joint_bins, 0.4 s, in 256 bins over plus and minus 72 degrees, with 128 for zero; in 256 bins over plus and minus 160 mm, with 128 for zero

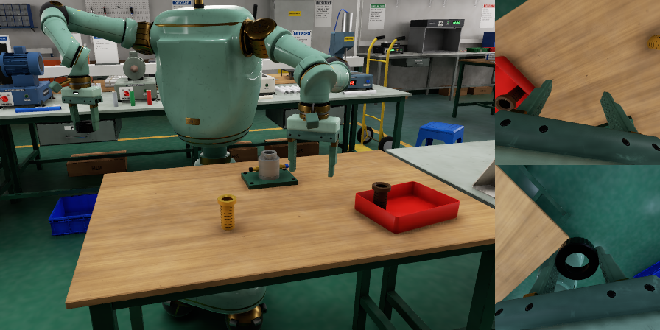R joints 119 39 -126 110 -102 76 -146, 450 -197 961, 0 0 -100, 14 -99 0, 58. L joints 55 62 -37 73 109 -120 42, 486 534 933, -1 0 -100, 0 -100 0, 80. Torso joints 331. Base. Camera 1333 763 1243, -86 -40 -33, -42 91 -1

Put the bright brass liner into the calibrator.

128 128 128 128 128 128 128 110 140 106 122 122 122 119 146 186 128 128 128 128
